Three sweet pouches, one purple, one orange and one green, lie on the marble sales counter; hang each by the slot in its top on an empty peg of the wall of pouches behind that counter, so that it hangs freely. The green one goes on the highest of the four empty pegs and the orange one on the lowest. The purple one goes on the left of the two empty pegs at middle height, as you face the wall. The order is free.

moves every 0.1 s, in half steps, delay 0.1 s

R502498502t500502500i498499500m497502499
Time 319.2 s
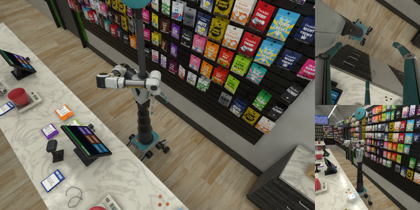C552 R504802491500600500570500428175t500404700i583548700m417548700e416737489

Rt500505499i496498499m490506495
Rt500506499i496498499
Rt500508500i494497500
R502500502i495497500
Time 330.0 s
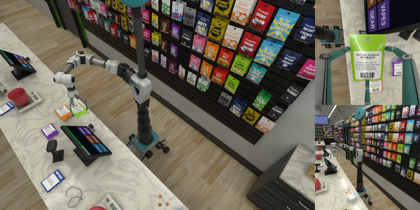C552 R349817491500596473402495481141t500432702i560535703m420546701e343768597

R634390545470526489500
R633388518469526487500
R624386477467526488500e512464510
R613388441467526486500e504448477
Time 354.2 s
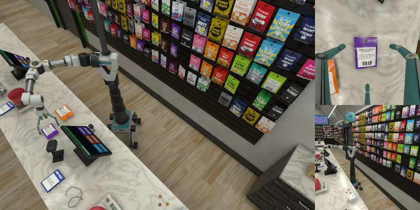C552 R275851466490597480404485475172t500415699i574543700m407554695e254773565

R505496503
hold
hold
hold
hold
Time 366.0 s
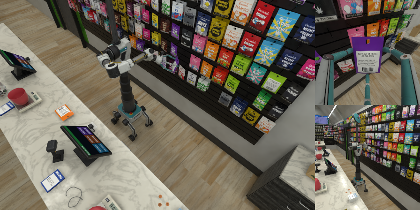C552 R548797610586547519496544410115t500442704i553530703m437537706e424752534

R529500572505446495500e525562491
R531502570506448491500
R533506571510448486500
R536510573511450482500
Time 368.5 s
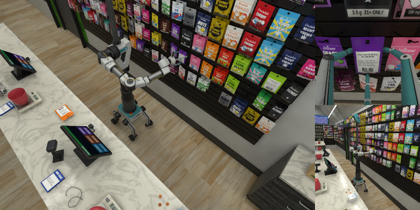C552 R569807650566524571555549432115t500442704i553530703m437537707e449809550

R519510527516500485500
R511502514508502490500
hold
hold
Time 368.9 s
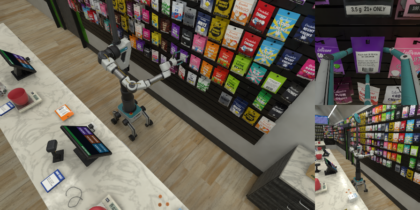C552 R573808653568513572559549436115t500442704i553530703m437537707e450820556

hold
hold
Rt500497500i507504499m498501500
Rm495503499
Ri507504499m493504498
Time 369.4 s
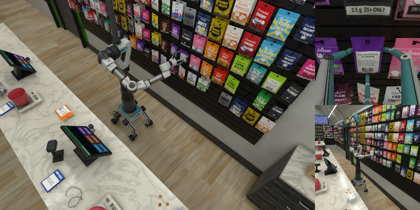C552 R573808653568512572559549436119t500441704i556532703m435538706e450820556

Rt500498501i505503500m493504498
Rt500493500i505503500m493504498
Rt500492499i507504499m493504498
Rt500492499i507504499m493504498
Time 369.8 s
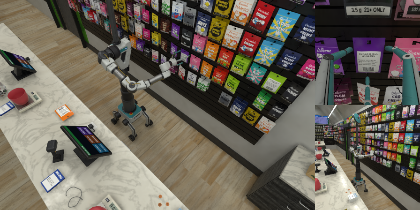C552 R573808653568512572559549436136t500434704i563536702m426543704e450820556

R499500504t500492499i507504499m493504498
Rt500492498i507504498m493504497
Rt500493499
Rt500493499m496502498
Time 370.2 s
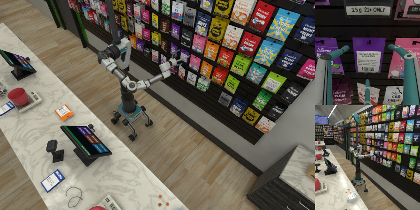C552 R573808653568512572559549436157t500424702i572541700m417548701e449820556

Rt500494499m495503498
Rt500496498m495503497
Rt500497498
Rt500498499m497502498
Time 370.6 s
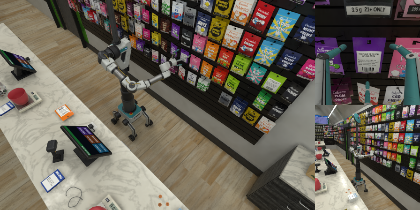C552 R573808653568512572559549436168t500417700i574542699m412551698e449820556

Rm495503497
hold
R493498495
R475498474
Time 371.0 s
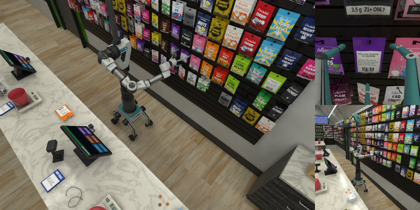C552 R573808653568512572559549436173t500415699i574542699m407554695e449820556

R450496450497500505500
R426492426487506517500e437414402
R409488415477512529500e432336382
R405484414471518540500e431272391
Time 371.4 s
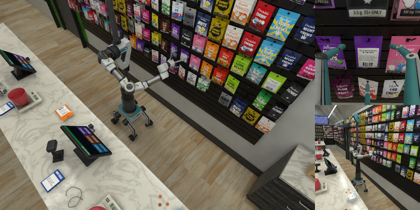C552 R564808644569518570555550433173t500415699i574542699m406554695e440809542

R408488419467522545500
R416488428466526547500
R423488435463528545500
R426488438461530544500
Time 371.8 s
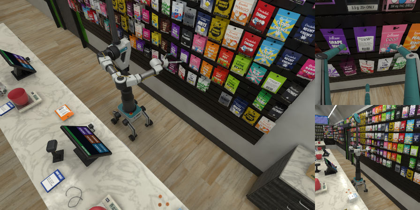C552 R549808629569546555534547418173t500415700i574542699m406554695e430769532

R426490438461534542500
R426490438460536540500
R423490437460538536500e463366545
R421492433459538534500e464378549
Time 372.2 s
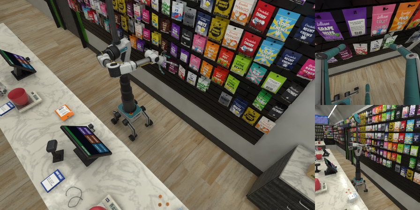C552 R536808616564571529507533406173t500415700i574542699m406554695e423744538

R416492432461538530500
R418494431466534525500
R430496441471528518500
R456498461
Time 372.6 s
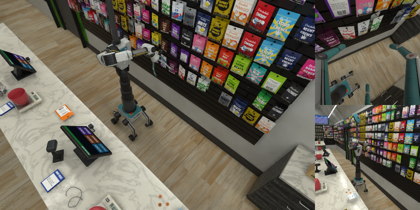C552 R522808602555584500483511402173t500415700i574542699m406554695e417728545

R481498483491508506500
hold
hold
hold
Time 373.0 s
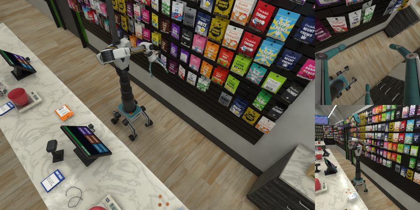C552 R517808598552585492477505403173t500415700i574542699m406554695e416726546

R499498504
hold
B500500499
B501500493
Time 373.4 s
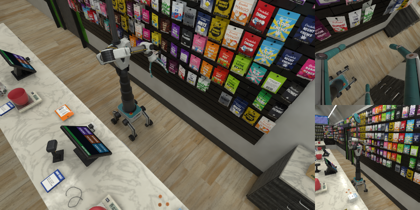C552 R517808598552585492477505403173t500415700i574542699m406554695e416726546

B501500484
B502499474
B502498465
B503498455
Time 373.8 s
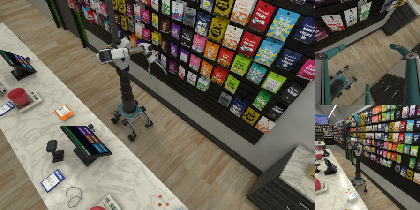C552 R514808590551585489471505404173t500415700i574542699m406554695e409726545

B504498447
B504498439
B505497433
B505497427
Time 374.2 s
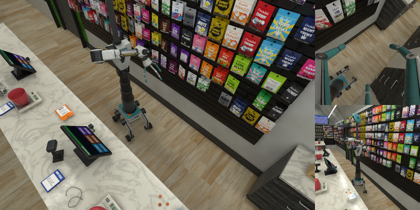C552 R502808572548585481455505411173t500415700i574542699m406554695e391726545

B505497422
B505496418
B506496416
B506496414
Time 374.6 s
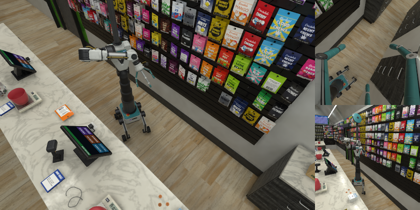C552 R481808551543585470436505423173t500415700i574542699m406554695e367726550

B506497414
B506497415
B505497417
B505496420
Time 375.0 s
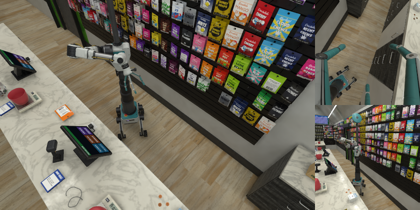C552 R454808534534585461419505441173t500415700i574542699m406554695e344726562

B505496425
B505497431
B504498437
B504498444
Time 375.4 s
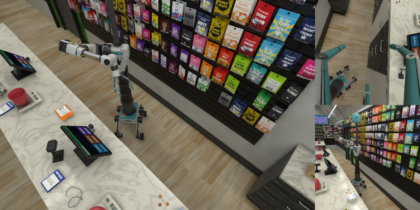C552 R429808526526585454409505459173t500415700i574542699m406554695e327726575

B503498452
B503498461
B502499470
B502499480
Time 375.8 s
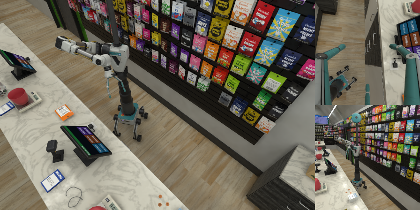C552 R415808524520585452405505470173t500415700i574542699m406554695e318726584

B501500490
hold
hold
hold
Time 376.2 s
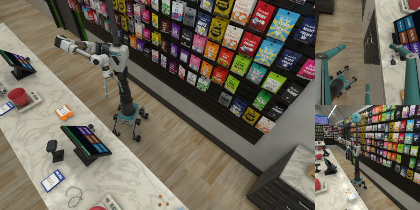C552 R413808523519585451404505472173t500415700i574542699m406554695e317726586

hold
hold
R470508503498500500500
R436518504496500501500
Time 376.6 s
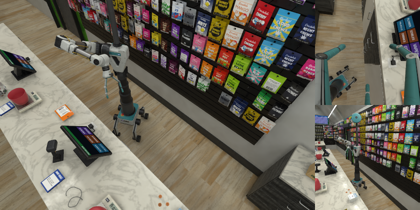C552 R412808523519585451404505471173t500415700i574542699m406554695e317726586

R395528505494502501500
R370534503492502501500e391540560
R356538504492502503500e387548571
R352542504495502507500e390554577
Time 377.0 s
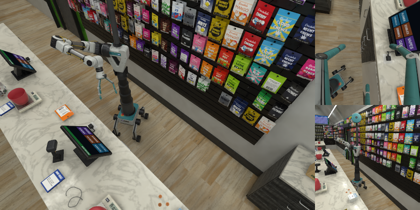C552 R392814523518583447404503472173t500415700i574542699m406554695e299732595

R352542504497502509500e399558581
R352542502500504512500e409560582
R352540501504504513500e421558579
R354540502511504516500e430556574
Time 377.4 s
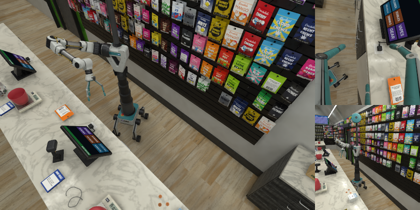C552 R365821523513584447404498473173t500415700i574542699m406554695e283742609

R354538500515504518500e446550563
R353538498520504519500e455546555
R353538496522504518500e465540545
R351538497524504518500e472538536
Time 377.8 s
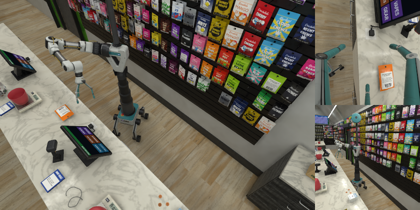C552 R339829523504589455404491475173t500415700i574542699m406554695e275750618

R353540496526504518500e478532526
R355544494525504516500e482536515
R359554485525504514500e484548501
R367562475522504510500
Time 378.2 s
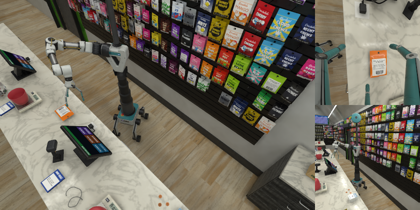C552 R314837523495595469404487475173t500415700i574542699m406554695e272756621

R386570466520504509500
R410570462516502507500
R440560462
R462548468505500505500
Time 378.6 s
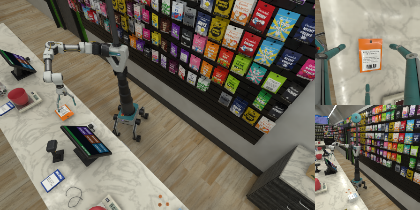C552 R296849517491597479404486474173t500415700i574542699m406554695e273762615

R480528481
hold
hold
hold
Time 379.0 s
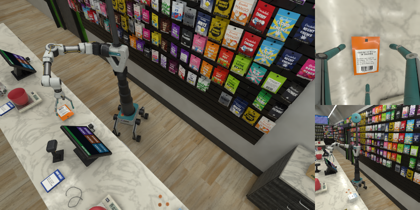C552 R293853515490598480405485474173t500415700i574542699m406554695e274763612

hold
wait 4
R502494502
hold
hold
